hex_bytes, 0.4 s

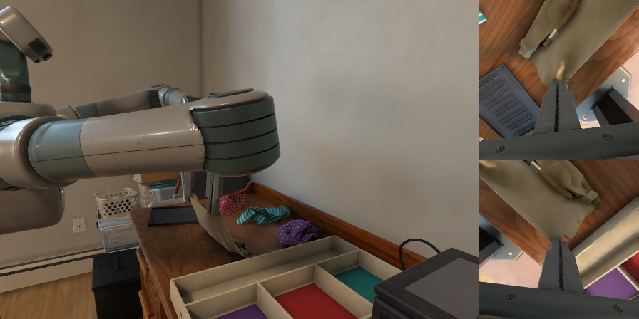R -64 258 682, -7 100 -4, 91 4 -42, 2. L -157 260 845, -6 100 -4, -19 -5 -98, 2. Base. Camera 423, 0 18 98, 100 -2 0

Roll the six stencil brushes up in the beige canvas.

83081C743800800800F9C8307DA732800800800F7C800800800
